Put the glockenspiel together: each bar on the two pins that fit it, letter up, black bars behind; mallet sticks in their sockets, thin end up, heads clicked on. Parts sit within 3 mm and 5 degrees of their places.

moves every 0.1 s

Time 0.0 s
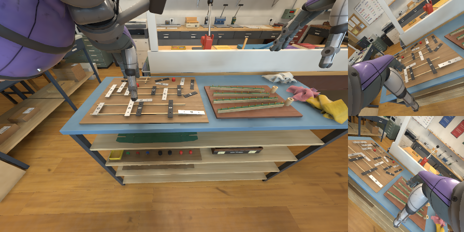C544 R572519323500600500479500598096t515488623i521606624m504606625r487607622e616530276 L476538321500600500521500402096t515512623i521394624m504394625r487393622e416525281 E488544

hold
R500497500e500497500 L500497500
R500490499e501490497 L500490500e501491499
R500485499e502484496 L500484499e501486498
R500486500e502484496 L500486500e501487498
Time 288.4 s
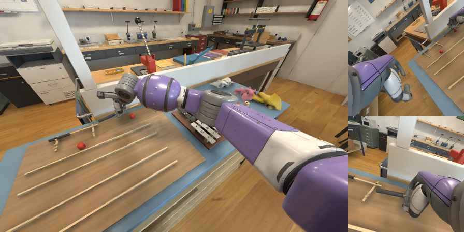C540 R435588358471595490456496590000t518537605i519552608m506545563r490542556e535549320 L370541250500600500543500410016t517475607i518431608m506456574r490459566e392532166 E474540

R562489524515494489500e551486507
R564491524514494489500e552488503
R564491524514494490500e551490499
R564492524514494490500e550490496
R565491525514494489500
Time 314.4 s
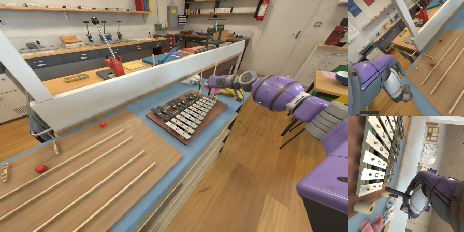C540 R558574412500543590400494503001t518534606i519556608m506545563r490543556e602548299 L370541250500600500543500410016t517475607i518431608m506456574r490459566e392532166 E474540

R536503511509494494500
R526504508505497496500
R512503504
hold
R500500500500500500500
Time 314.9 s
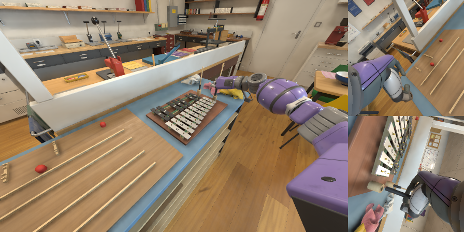C540 R567575415498537593400498499001t518534606i519556608m506545563r490543556e600552299 L370541250500600500543500410016t517475607i518431608m506456574r490459566e392532166 E474540

hold
hold
R501503501500500499500
R501506502500500498500
R501505502
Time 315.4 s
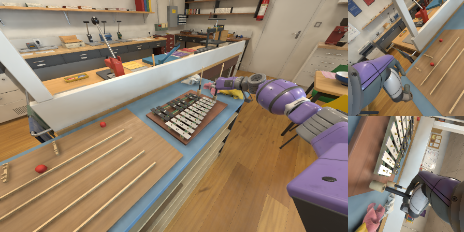C540 R567577415499537593400499499001t518534606i519556608m506545563r490543556e599553300 L370541250500600500543500410016t517475607i518431608m506456574r490459566e392532166 E474540

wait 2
R500500500
R500501500
R500503500
R500505500
R500506500
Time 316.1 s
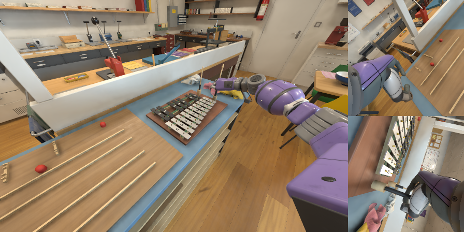C540 R567578415499537593400499499001t518534606i519556608m506545563r490543556e599553300 L370541250500600500543500410016t517475607i518431608m506456574r490459566e392532166 E474540

R500506500
R500505500
hold
hold
hold
R500504500498500500500
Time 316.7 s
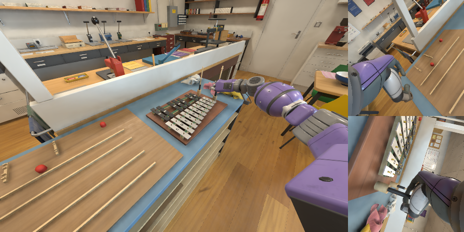C540 R567580415499537593400499499001t518534606i519556608m506545563r490543556e598554300 L370541250500600500543500410016t517475607i518431608m506456574r490459566e392532166 E474540

R501508500495500500500
R500511500493500500500
R500511500493500499500
R499511500493500499500t499506497
R500511500493500500500
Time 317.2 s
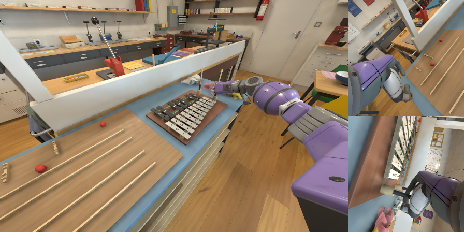C540 R567584415499546589400500499001t518534606i519556608m506545563r490543556e596554302 L370541250500600500543500410016t517475607i518431608m506456574r490459566e392532166 E474540

R500507500495500500500
hold
hold
Rt500504498i501495497
Rt500501499i500498499
